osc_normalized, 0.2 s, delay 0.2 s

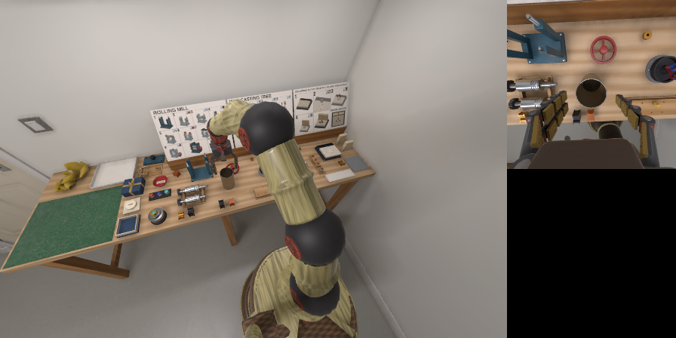R 643 141 169, 0 0 -100, -3 -100 0, 100. Camera 51 171 890, 59 -19 -79, -30 -95 0

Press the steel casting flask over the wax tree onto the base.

[0.005, 0.003, -0.123, 0.000, 0.000, 0.000, -0.51]
